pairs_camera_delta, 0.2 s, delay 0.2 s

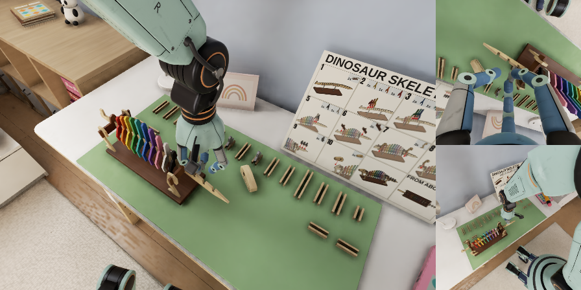R -32 39 533, 0 63 78, -81 -45 37, 19, tips 0 -23 147, 13 7 148, -12 7 148. Base. Camera 600, 0 -63 -78

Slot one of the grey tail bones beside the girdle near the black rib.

position x=-17 y=+2 z=+6 rotation rx=+0.0 ry=-0.4 rz=+0.3 grip=-15 thumb thumb_x=+0 thumb_y=+0 thumb_z=+0 index index_x=-4 index_y=-1 index_z=-1 middle middle_x=+4 middle_y=+0 middle_z=-1 | base forward=+0 left=+0 turn_left=+0.0
